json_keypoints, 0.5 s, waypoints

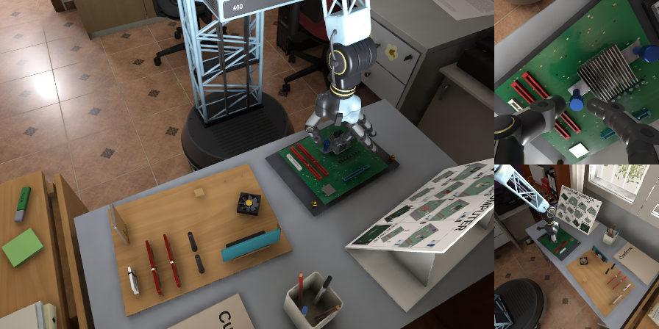R 671 -13 825, 0 0 -100, 57 82 0, 25, tips 0 -25 176, 30 125 157, 0 23 178, -30 123 159. Camera 1146 -508 1552, -55 27 -79, 45 89 -1
{"arm": {"points": [671.4, -12.4, 944.8, 658.5, -31.2, 824.9, 684.1, 5.4, 824.7], "thumb": [0.0, -25.2, 176.0], "index": [30.3, 124.6, 156.9], "middle": [0.0, 22.8, 178.4], "ring": [-30.3, 122.9, 158.7]}}

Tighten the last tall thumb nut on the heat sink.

{"arm": {"points": [671.3, -13.0, 941.3, 665.4, -21.7, 821.3, 677.0, -5.3, 821.2], "thumb": [0.0, -15.4, 174.1], "index": [30.3, 123.0, 158.6], "middle": [0.0, 9.6, 175.0], "ring": [-30.3, 124.7, 156.9]}}
